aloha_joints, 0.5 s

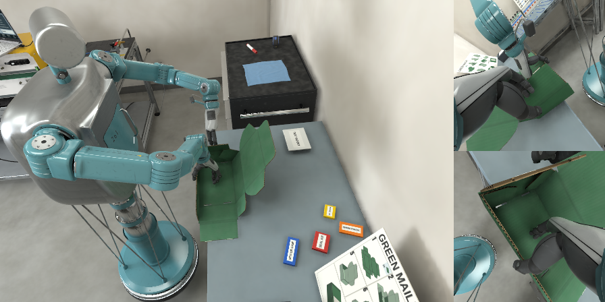R joints 77 6 -113 82 70 -62 67, 372 4 44, -48 -17 -86, 82 27 -51, 77, tips 20 12 123, 20 104 125, 4 102 125. L joints 48 42 -55 96 86 -69 -49, 429 147 140, 0 0 -100, -3 100 0, 34, tips 15 -21 124, 21 -70 125, 4 -70 125. Torso joints 434. Base. Camera 542 -791 988, -5 71 -70, 100 -3 -9
[0.838, 0.725, -0.955, 1.675, 1.496, -1.209, -0.860, 0.35, 0.015, -0.021, 0.124, 0.021, -0.070, 0.125, 0.004, -0.070, 0.125, 1.351, 0.108, -1.980, 1.437, 1.223, -1.076, 1.172, 0.80, 0.020, 0.012, 0.123, 0.020, 0.104, 0.125, 0.004, 0.102, 0.125, 0.434, 0.000, 0.000, 0.000]

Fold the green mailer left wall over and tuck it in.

[0.810, 0.626, -0.998, 1.586, 1.422, -1.148, -0.867, 0.34, 0.015, -0.024, 0.124, 0.021, -0.070, 0.125, 0.004, -0.072, 0.126, 1.333, 0.100, -1.981, 1.399, 1.260, -1.080, 1.126, 0.82, 0.019, 0.013, 0.123, 0.020, 0.104, 0.125, 0.004, 0.109, 0.125, 0.434, 0.000, 0.000, 0.000]
